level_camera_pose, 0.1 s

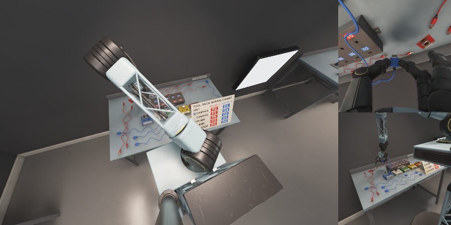R -246 883 737, -7 86 51, -98 -14 11, 18, tips 0 -22 176, 30 94 177, 0 20 178, -30 94 177. Camera 1885, 0 85 53, 100 0 0
R439721434493586551402486511018t500500500i500500500m500500500r500500500

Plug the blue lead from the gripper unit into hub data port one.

R444721435490581558401487500000t500517493m500474489
